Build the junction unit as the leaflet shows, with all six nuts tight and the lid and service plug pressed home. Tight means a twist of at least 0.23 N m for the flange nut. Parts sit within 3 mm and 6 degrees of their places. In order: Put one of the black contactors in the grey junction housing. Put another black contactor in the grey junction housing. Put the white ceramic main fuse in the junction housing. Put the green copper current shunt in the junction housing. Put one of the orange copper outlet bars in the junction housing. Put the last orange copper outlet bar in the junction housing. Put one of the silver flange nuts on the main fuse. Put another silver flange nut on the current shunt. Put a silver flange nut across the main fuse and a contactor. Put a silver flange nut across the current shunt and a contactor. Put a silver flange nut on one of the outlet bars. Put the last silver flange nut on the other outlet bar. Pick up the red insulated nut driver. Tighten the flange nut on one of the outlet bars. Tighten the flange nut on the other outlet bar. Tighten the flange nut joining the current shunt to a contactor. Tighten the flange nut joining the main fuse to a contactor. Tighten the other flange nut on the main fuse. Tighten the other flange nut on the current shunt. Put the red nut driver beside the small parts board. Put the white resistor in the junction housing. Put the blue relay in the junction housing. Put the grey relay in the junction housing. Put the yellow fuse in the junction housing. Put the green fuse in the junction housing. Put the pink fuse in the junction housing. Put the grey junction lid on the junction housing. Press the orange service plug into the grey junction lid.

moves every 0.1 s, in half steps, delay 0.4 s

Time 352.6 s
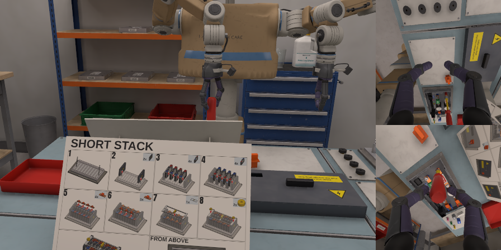C519 R520577541500600500450500413038t500472646i500527647e483478575 L614576538500600500486500401024t500520646i500480646e655489567

Rt500506500i500494500
hold
R500496503498512499500t500506500i500494500
R500496503498528499500t500504499i500493498
R497498503500562500500t500510497i500485495
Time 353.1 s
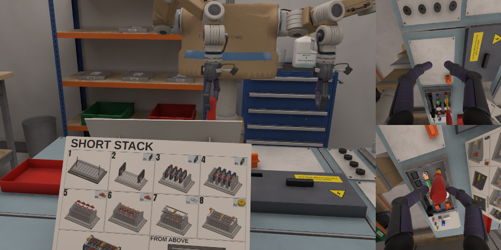C519 R520577541500600500459500409038t500472646i500527647e483478576 L614576538500600500486500401024t500520646i500480646e655489567

R497498503500594500500t500512496i500482494
R497498503500610500500t500510496i500486495
R497498503500612500500t500509497i500487496
R499498504500614500500t500508498i500489497
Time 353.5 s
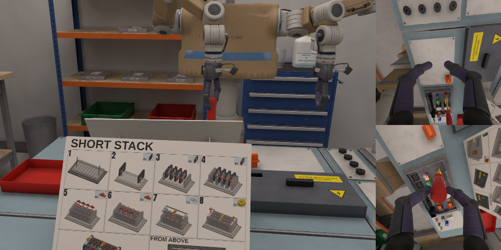C519 R520576541500600500445500416027t500478646i500521647e482479575 L614576538500600500486500401024t500520646i500480646e655489567

R499498504500612500500t500507498i500490497
R499498504500614500500
R497498503499616502500t500506498i500492497
R497498503499614502500t500505498i500493498
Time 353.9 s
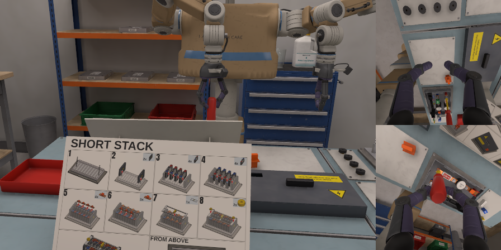C519 R520577541500600500402500482025t500479646i500520646e479484572 L614576538500600500486500401024t500520646i500480646e655489567

R499498504500612500500i500494498e503510497
R499498504500612500500i500493498e507500501
R497498503500612500500t500507498i500490497e507498501
R497498503500614500500t500509498i500487496e504500501
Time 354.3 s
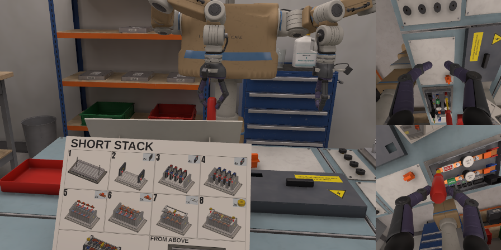C519 R520577541500600500422500563025t500479646i500521647e478489570 L614576538500600500486500401024t500520646i500480646e655489567

R497498503500612500500t500510497i500486495e503502500
R497498503500612500500t500509497e503504500
R497498503500614500500t500507497i500488496e503502500
R497498503500614500500t500506498i500490497e503502500
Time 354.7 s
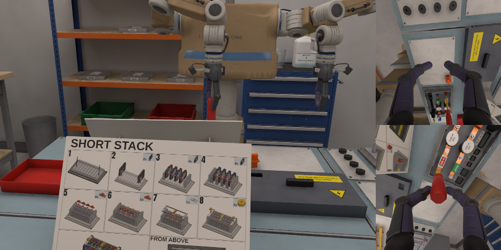C519 R520577541500600500495500600025t500479646i500521647e478488570 L614576538500600500486500401024t500520646i500480646e655489567

R499498504500614500500e503502500
R499498504500612500500t500508498i500489497e503502500
R497498503500614500500i500488496e503502500
R497498503500614500500t500509497e501506498
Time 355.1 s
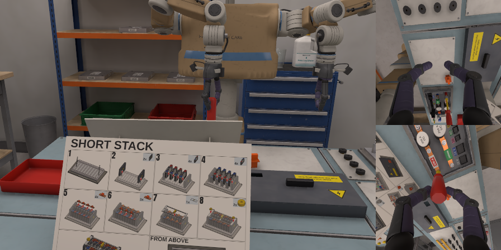C519 R520577541500600501572500570025t500479646i500521646e478489570 L614576538500600500486500401024t500520646i500480646e655488567

R497498503500614500500t500508497e503504500
R497498503498614499500t500507498i500489497e503500500
R499498504498616499500i500490497e501502498
R497498503500614500500e504506498
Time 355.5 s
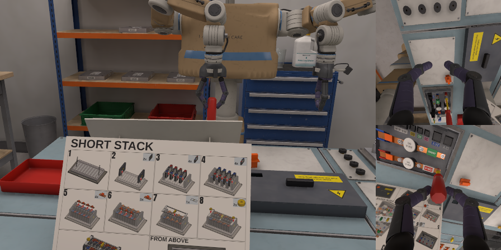C519 R520577541500600501600500493025t500479646i500521646e478489570 L614576538500600500486500401024t500520646i500480646e655489567

R497498503500606500500e504508498
R499498504500568500500t500506498
R497498503500524500500i500491497
hold
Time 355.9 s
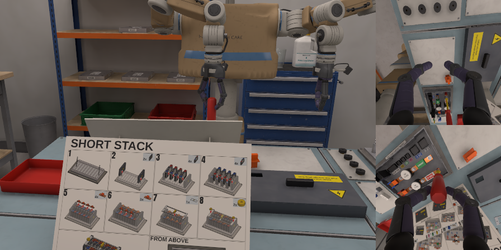C519 R520577541500600500561500421025t500479646i500521647e477489570 L614576538500600500486500401024t500520646i500480646e655489567

hold
Rt500505498i500493498
Rt500502500i500498500
Rt500499500i500501500
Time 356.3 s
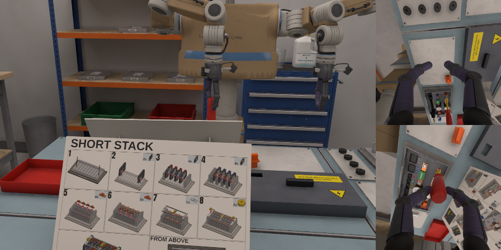C519 R520577541500600500524500403025t500479646i500521647e477490570 L614576538500600500486500401024t500520646i500480646e655489567

Rt500497500i500503500
Rt500495500i500505500
Rt500494500i500506500
Rt500496500i500504500
hold
R499496504500498500500
R497496503500484500500
